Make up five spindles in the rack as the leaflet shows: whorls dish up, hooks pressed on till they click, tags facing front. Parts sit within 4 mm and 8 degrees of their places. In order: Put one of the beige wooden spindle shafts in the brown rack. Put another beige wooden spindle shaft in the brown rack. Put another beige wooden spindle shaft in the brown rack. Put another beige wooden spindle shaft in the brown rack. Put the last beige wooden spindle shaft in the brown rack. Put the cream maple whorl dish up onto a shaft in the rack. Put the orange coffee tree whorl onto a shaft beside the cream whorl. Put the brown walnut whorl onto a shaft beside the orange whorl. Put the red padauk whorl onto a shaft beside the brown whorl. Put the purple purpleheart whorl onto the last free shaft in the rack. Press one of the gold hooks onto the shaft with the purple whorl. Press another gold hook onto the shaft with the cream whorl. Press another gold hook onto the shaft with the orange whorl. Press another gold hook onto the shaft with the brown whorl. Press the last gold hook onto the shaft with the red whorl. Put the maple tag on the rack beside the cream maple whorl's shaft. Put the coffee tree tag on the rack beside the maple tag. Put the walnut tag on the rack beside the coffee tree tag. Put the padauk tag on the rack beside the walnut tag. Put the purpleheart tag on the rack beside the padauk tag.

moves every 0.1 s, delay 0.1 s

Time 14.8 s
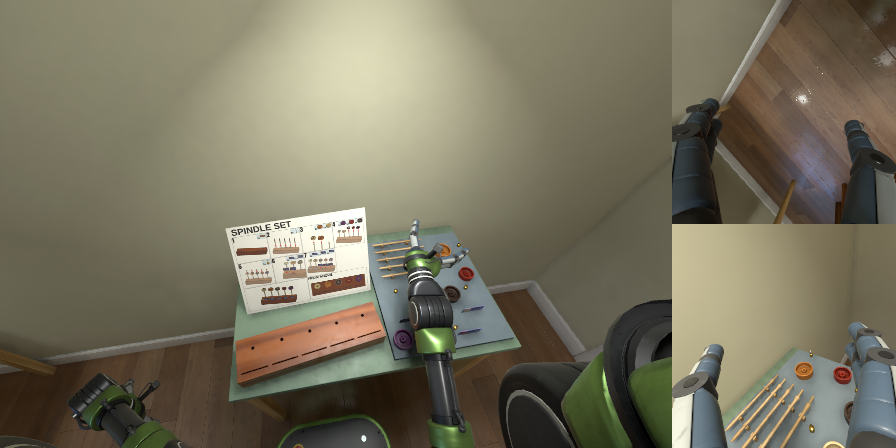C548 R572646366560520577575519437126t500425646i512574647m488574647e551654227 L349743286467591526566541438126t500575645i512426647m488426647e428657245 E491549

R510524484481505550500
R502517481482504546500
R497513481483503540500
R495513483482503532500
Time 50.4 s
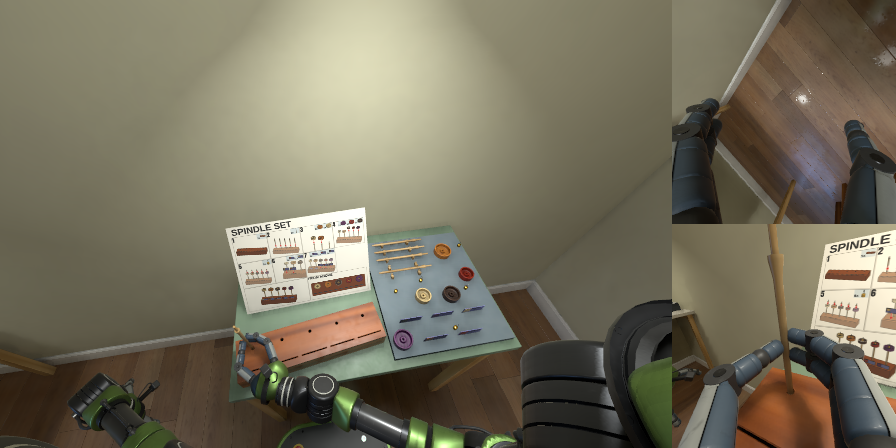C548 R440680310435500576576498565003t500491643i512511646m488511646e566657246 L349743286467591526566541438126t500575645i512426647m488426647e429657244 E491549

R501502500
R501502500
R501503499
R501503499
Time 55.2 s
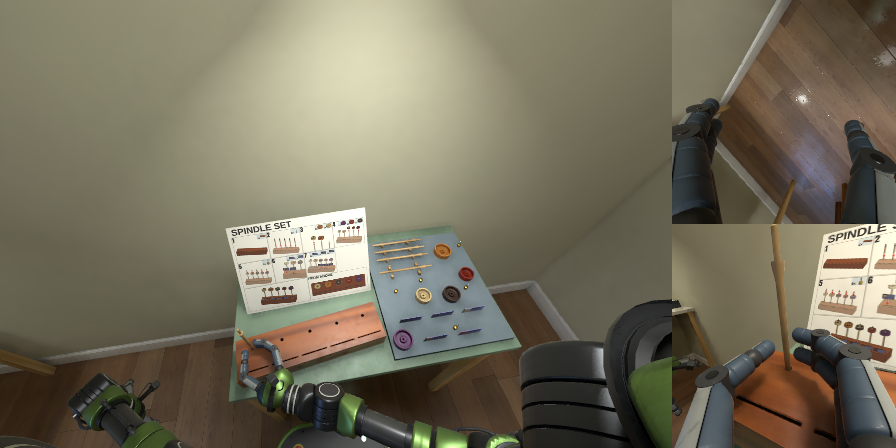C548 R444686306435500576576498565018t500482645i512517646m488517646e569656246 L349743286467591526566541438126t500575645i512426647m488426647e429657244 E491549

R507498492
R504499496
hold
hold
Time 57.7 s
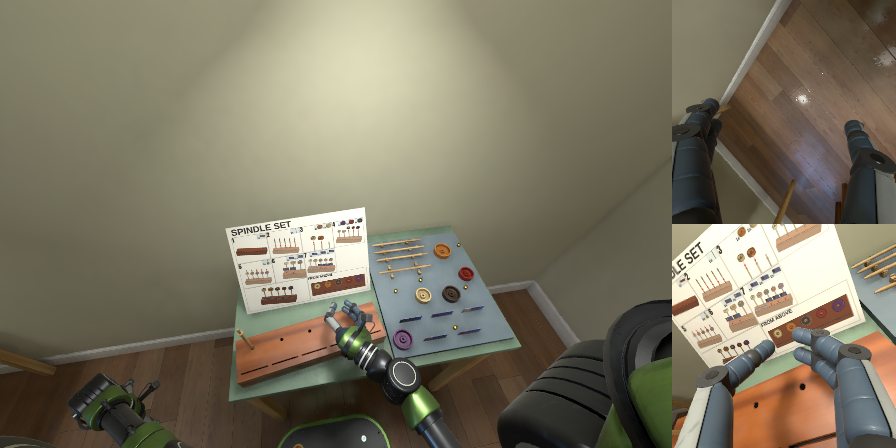C548 R504677333475537589591540509018t500482645i512517646m488517646e575645211 L349743286467591526566542438126t500575645i512426647m488426647e428657245 E491549

R545493522487512505500
R544494523488513505500
R542495523487513505500
R539496524487513505500
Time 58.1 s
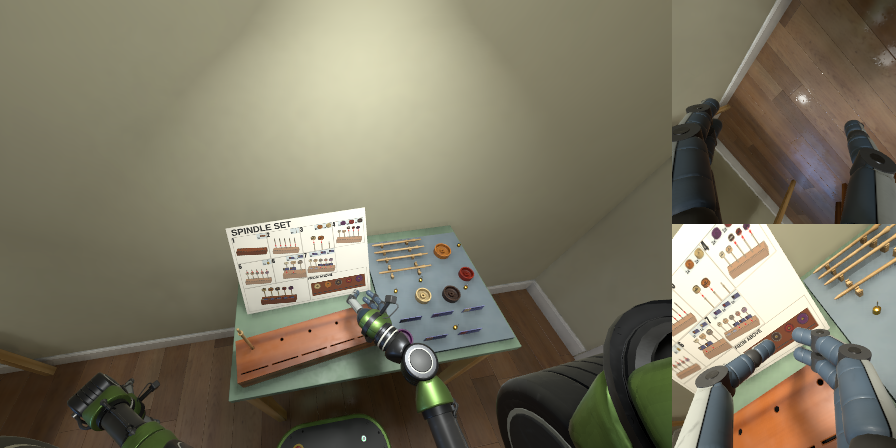C548 R519675341485549586588546489018t500482645i512517646m488517646e561645207 L349743286467591526566542438126t500575645i512426647m488426647e428657245 E491549

R536498524486513505500
R532500525486513506500
R528503525486514506500
R524504525485514506500
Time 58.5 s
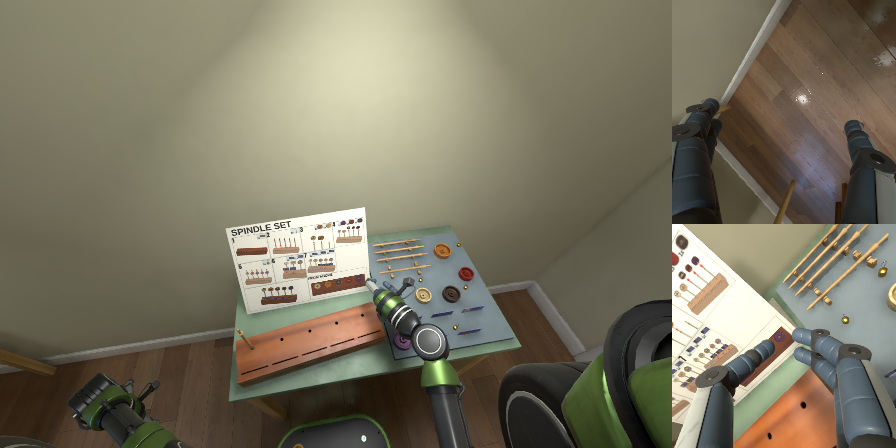C548 R532675349493562578582548469018t500482645i512517646m488517646e552649212 L349743286467591526566541438126t500575645i512426647m488426647e428657245 E491549

R521506524485514506500
R521506524485514506500
R521507525485515506500
R521507526484515506500
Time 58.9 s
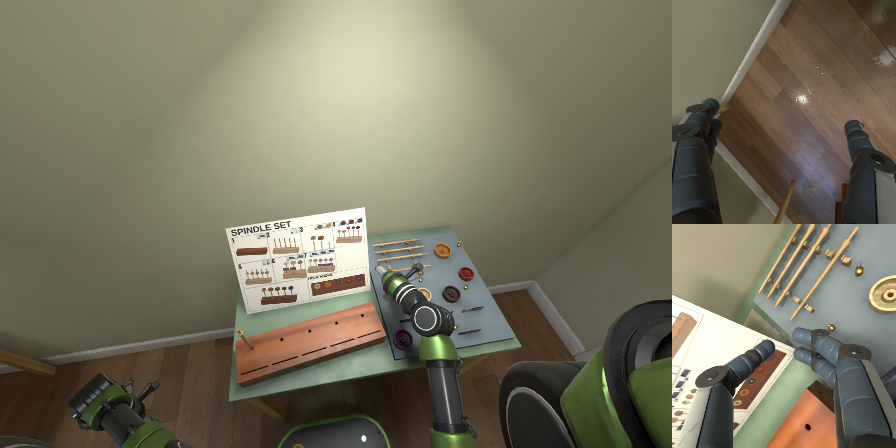C548 R539677357500575567572546448018t500482645i512517646m488517646e550653223 L349743286467591526566541438126t500575645i512426647m488426647e428657244 E491549

R521507527484515506500
R521508527485514506500
R521508526485514506500
R522508526485514506500
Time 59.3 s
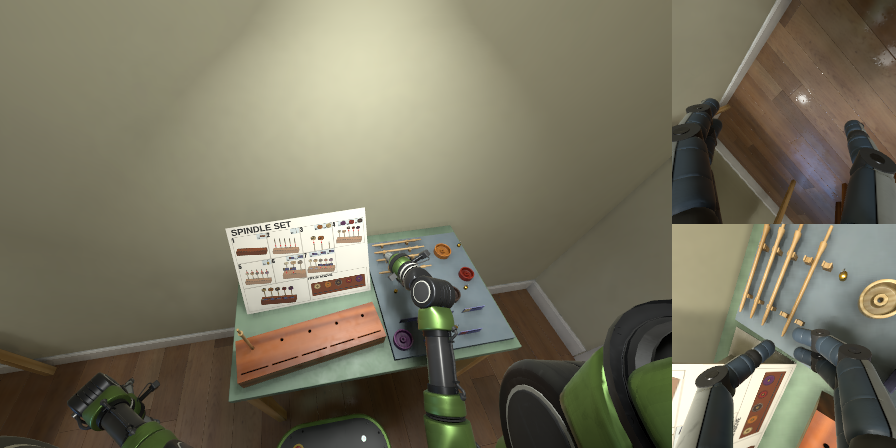C548 R547680366504586551558540429018t500482645i512517646m488517646e550657239 L349743286467591526566541438126t500575645i512426647m488426647e428657244 E491549

R522508526485515506500
R522508526485515506500
R521508526485514506500
R520509526485514505500
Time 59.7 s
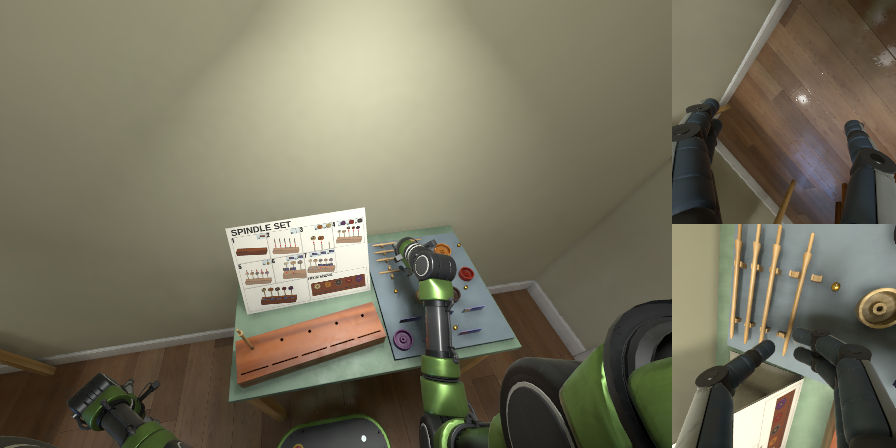C548 R554684375505594534542529414018t500482645i512517646m488517646e551658255 L349743286467591526566541438126t500575645i512426647m488426647e428657244 E491549

R516513528485514505500
R510519529485514505500
R504525530485513506500
R501529529487512505500
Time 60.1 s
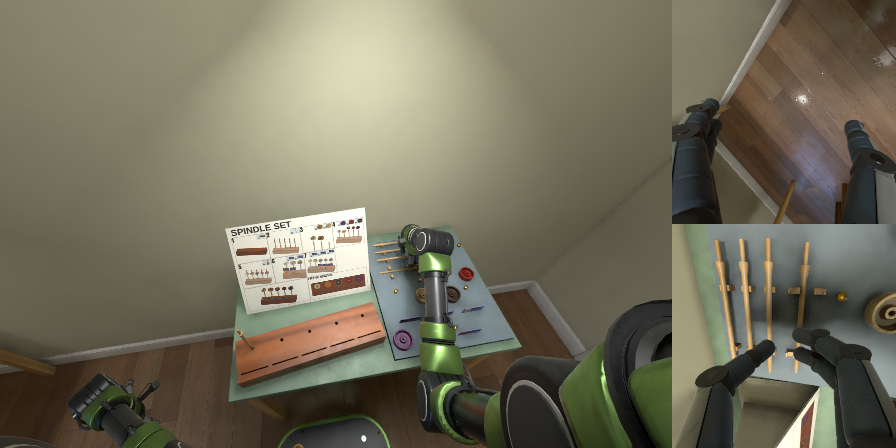C548 R559689384502599516525515404018t500482645i512517646m488517646e553656272 L349743286467591526566541438126t500575645i512426647m488426647e428657244 E491549

R500530521491509504500
R500528512
R500522504
R500514500
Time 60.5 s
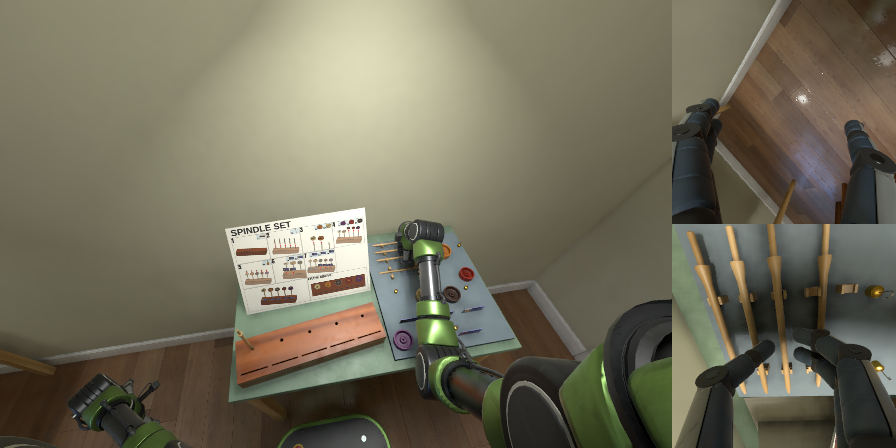C548 R559700391499600505515505401018t500482645i512517646m488517646e554652284 L349743285467591526566541438126t500575645i512426647m488426647e428657244 E491549

R500507499
R501503499500500500500
hold
hold
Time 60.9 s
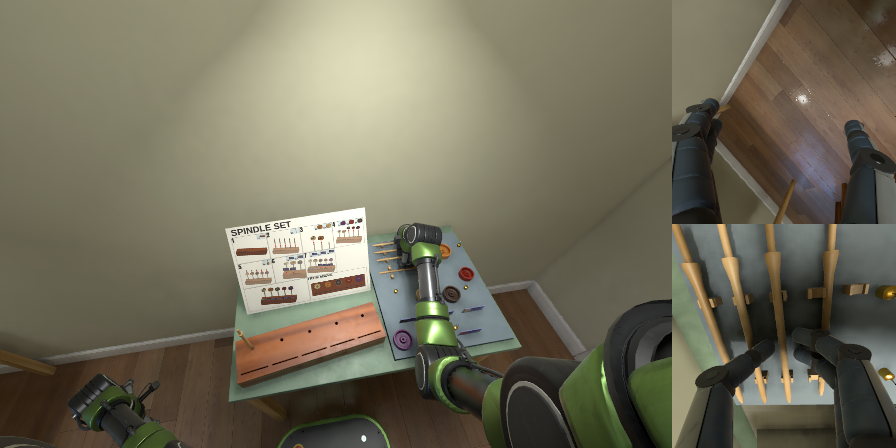C548 R559702391499600506515506401018t500482645i512517646m488517646e554652285 L349743285467591526566541438126t500575645i512426647m488426647e428657244 E491549

R500499499
Rt500504500i500496500m500497500
R500500499i500495500m500496500
Rt500504500m500496500
R500501499t500504500i500495500m500496500
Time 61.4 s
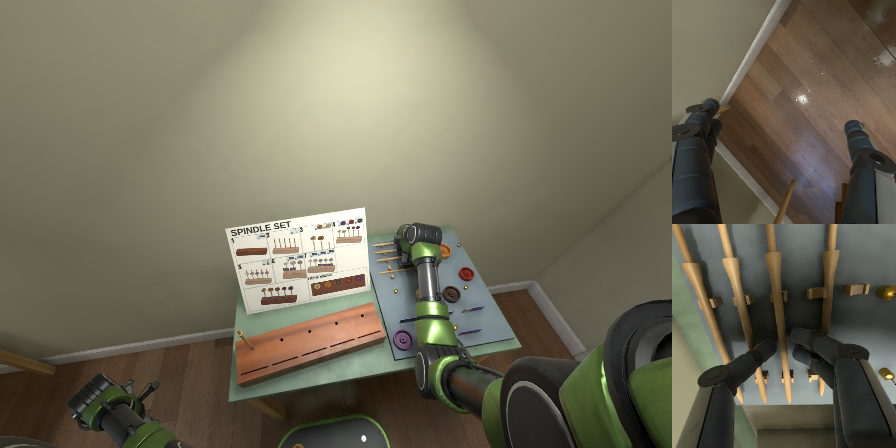C548 R559702391499600505515506401013t500485645i512514647m488515646e554652285 L349743285467591526566541438126t500575645i512426647m488426647e428657244 E491549

Rt500504500i500495500m500496500
Rt500504500i500495500m500496500
Rt500499500i500499500m500496500
Rt500501500i500499500m500499500
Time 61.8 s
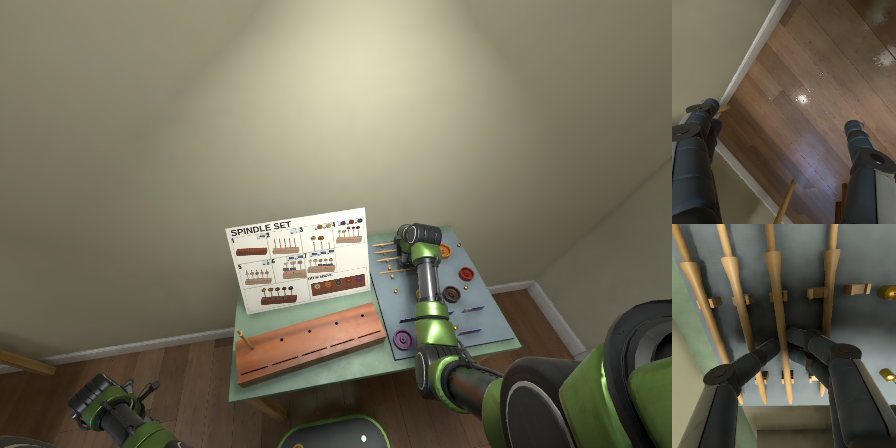C548 R559703391499600505515506401005t500488646i512510647m488511647e554652285 L349743285467591526566541438126t500575645i512426647m488426647e428657244 E491549

Rt500505498i500496498m500498499
Rt500510496i500493497m500495498
Rt500512495i500491496m500493497
hold
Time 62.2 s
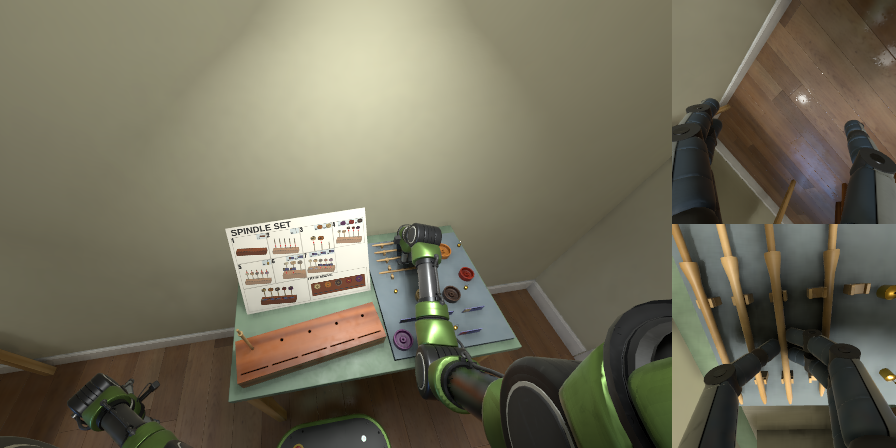C548 R559703391499600505515506401004t500489645i512510647m488510647e554652285 L349743285467591526566541438126t500575645i512426647m488426647e428657244 E491549

Rt500510496i500491496m500492497
hold
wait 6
R501495500
R501489499
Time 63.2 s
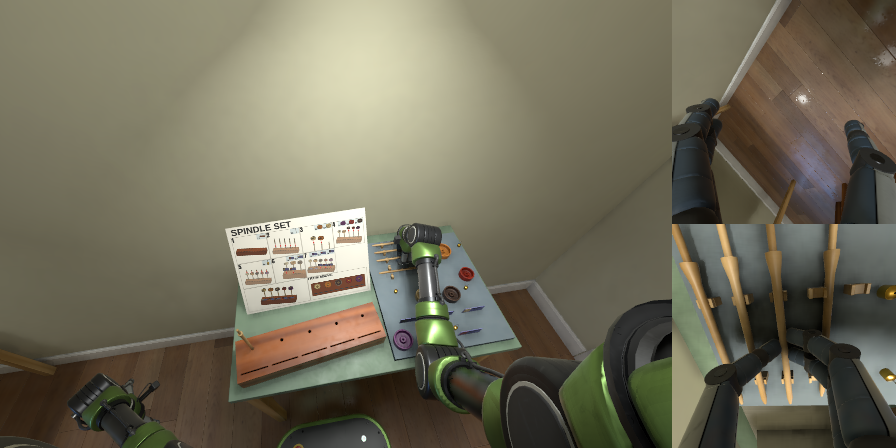C548 R559703391499600505515506401003t500490645i512509647m488510646e554652285 L349743285467591526566541438126t500575645i512426647m488426647e428657244 E491549

R501480497501499499500
R501474491503498498500
R502470480506494497500
R504470470510491496500
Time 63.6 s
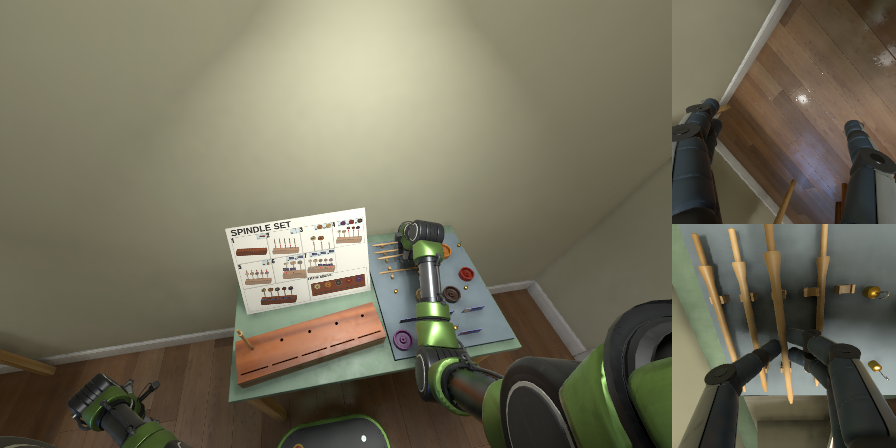C548 R559696390500600507517507402003t500490645i512509647m488510646e554653284 L349743285467591526566541438126t500575645i512426647m488426647e428657244 E491549

R503472464512488495500
R500475464513487495500
R495479468514487494500
R491482472514487494500
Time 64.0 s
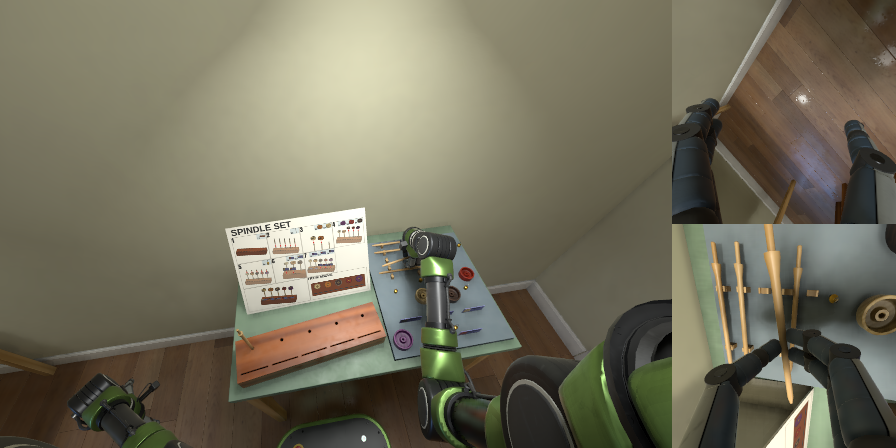C548 R560687379504598522530519407003t500490645i512509647m488510646e553657269 L349743285467591526566542438126t500575645i512426647m488426647e428657244 E491549

R486485477514487494500
R484486479514486494500
R483488479515486495500
R484488479515486495500
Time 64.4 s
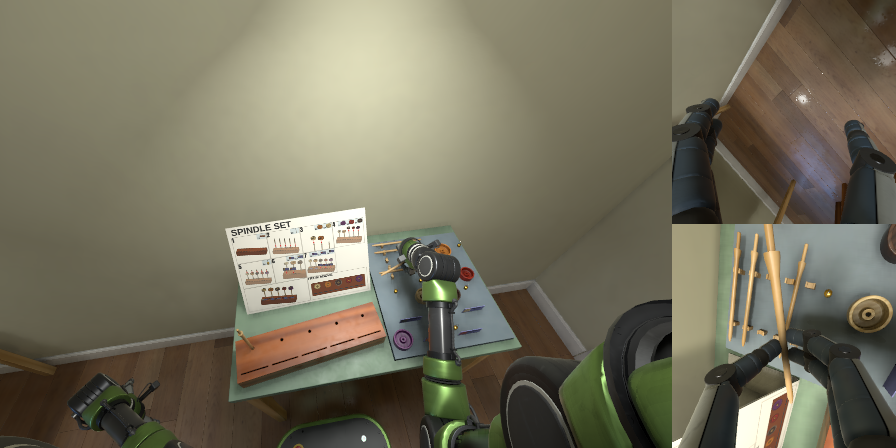C548 R555681372507592539547531417003t500490645i512509647m488510646e551658254 L349743286467591526566541438126t500575645i512426647m488426647e428657244 E491549

R484488479515487495500
R484487480515487494500
R483488480515487494500
R483487479515486494500
